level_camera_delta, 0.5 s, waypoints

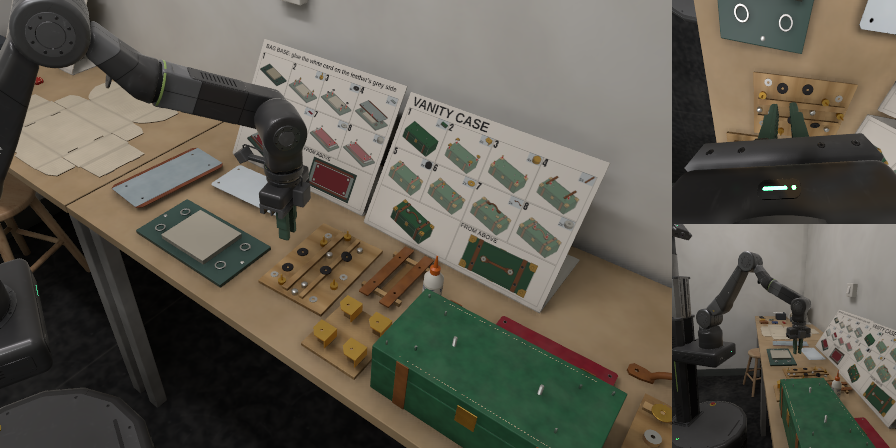R -94 726 862, 0 100 0, 40 0 92, 16. Base. Camera 834, 0 64 77, 100 0 0

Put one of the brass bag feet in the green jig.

R588543441500523499500
